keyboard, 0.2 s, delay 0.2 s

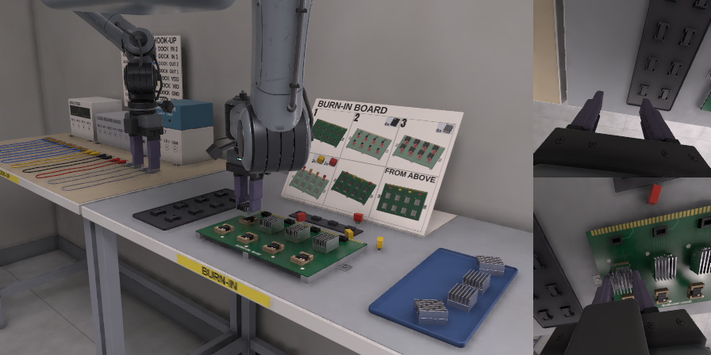R -38 343 1023, 0 100 0, 73 0 -68, 33. L -300 280 1155, 0 100 0, 74 0 -68, 60. Base. Camera 403, 0 26 96, 100 -1 0

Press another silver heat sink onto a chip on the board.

R> f3 x33
